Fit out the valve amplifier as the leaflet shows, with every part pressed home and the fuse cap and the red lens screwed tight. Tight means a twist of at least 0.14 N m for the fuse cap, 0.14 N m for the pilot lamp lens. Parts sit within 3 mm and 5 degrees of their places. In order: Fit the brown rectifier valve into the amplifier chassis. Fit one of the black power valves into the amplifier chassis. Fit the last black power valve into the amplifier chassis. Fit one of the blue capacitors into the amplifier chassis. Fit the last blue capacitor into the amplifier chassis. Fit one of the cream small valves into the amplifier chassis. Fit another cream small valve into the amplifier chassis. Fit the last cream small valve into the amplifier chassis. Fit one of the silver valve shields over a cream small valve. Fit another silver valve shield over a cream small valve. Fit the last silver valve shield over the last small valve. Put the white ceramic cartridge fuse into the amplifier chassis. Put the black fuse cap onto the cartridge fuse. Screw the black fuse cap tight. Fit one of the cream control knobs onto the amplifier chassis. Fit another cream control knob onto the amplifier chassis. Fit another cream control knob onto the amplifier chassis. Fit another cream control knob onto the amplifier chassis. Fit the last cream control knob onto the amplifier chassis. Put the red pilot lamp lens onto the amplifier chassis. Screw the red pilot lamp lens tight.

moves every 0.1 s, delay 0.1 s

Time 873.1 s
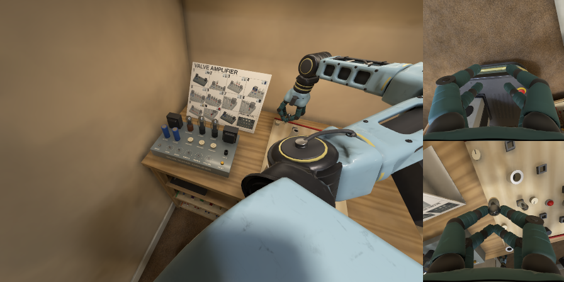C550 R579602368501600501579500438014t519486630i519517631m481506628r481495628e603534295 L448747174507600493440510579040t519528631i519472631m481472631r481527631e440616171 E453550

R418484470498470501500i500471485
R416486473498470501500
R415489477498469501500
R414491481499469501500e483519550
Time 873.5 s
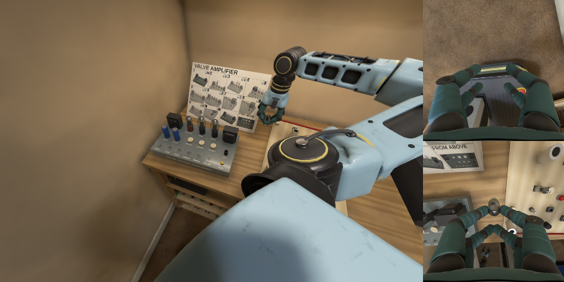C550 R552597359501600501595499468014t519486630i519517631m481506628r481495628e601536302 L448747174507600493440510579040t519528631i519472631m481472631r481527631e440616171 E453550

R413493485499469501500
R412494489499470501500
R412496492499470501500
R412498495499470501500
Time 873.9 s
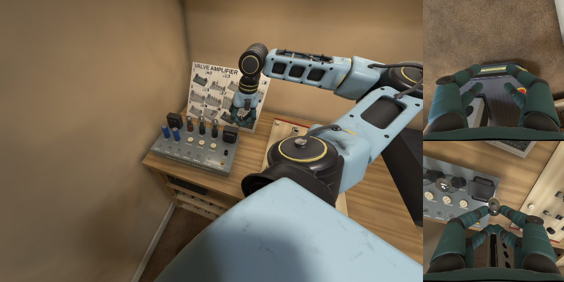C550 R524594354501600500600499503014t519486630i519517631m481506628r481495628e590545324 L448747174507600493440510579040t519528631i519472631m481472631r481527631e440616171 E453550

R415501499500472501500
R419504501500473501500
R429507503500477501500
R439509504501480501500
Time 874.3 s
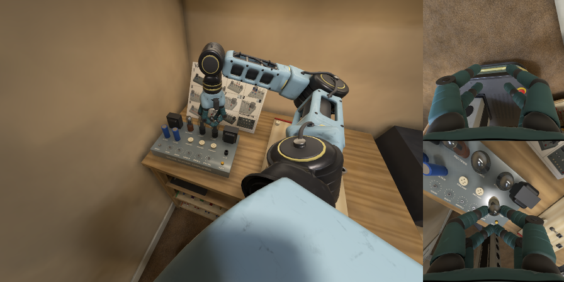C550 R497595354501600500594499534014t519486630i519517631m481506628r481495628e566560341 L449747174507599493440510579040t519528631i519472631m481472631r481527631e440616171 E453550

R454511504501484501500
R466515503501488501500
R480522502501493501500
R489530501e496506500
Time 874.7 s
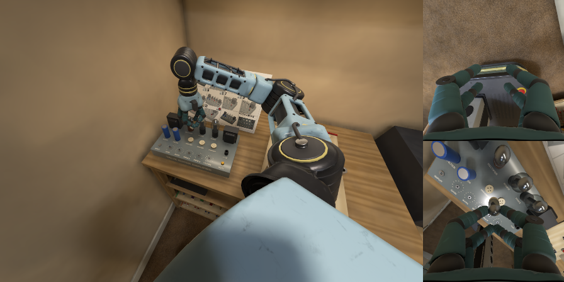C550 R482599356501600500586500550014t519486630i519517631m481506628r481495628e553565344 L449747174507599493440510579040t519528631i519472631m481472631r481527631e440616171 E453550

R496534500
R500534500
R501528499
R501521499
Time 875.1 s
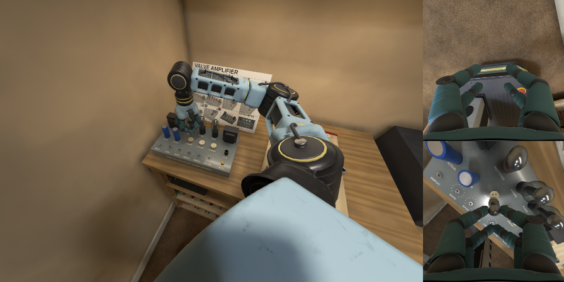C550 R480610356501600500586500552014t519486630i519517631m481506628r481495628e554567344 L449747174507599493440510579040t519528631i519472631m481472631r481527631e440616171 E453550

R501512499
hold
hold
hold
